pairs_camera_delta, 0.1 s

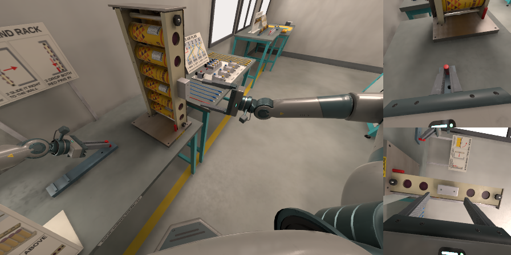R 58 -156 591, -91 -31 28, 0 -68 -73, 110. L -468 91 696, 40 5 92, 83 41 -39, 14. Base. Camera 624, 0 -68 -73

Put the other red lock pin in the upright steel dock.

R: position x=+0 y=+0 z=+0 | L: position x=+0 y=-9 z=-9 rotation rx=+0.0 ry=+0.0 rz=+0.0 grip=-7 | base forward=+0 left=+0 turn_left=+0.0
